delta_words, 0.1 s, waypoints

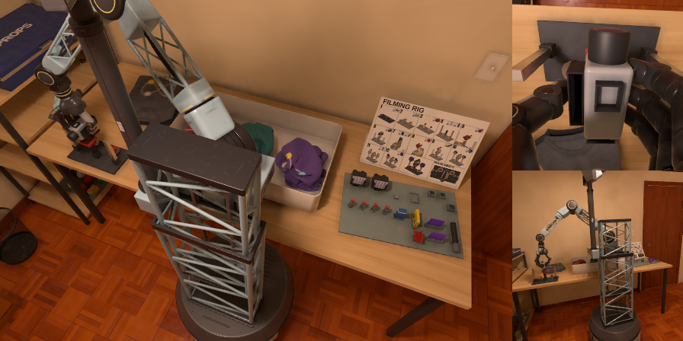R -715 986 983, -2 100 0, -93 -2 38, 52, tips 0 -40 175, 30 36 178, 0 36 178, -30 36 178. Base. Camera 1181, 0 79 61, 100 0 0

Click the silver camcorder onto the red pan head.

R right 2 down 5 tipaway 0 close 14t500530490i500484496m500483496r500483496 B500500501
